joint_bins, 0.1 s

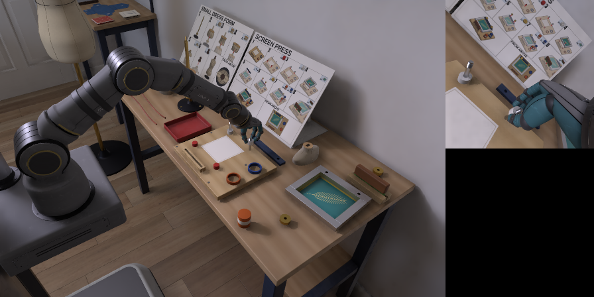R joints 5 52 2 79 15 13 -17, 650 -7 63, 0 6 -100, 100 0 0, 15, tips 13 25 104, 18 51 105, 3 53 105. Torso joints 530. Base. Camera 82 -691 762, 43 64 -64, 83 -56 0

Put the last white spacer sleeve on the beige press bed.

128 129 128 127 128 128 128 0 128 128 128 128 128 128 128 128 128 128 128 128 128
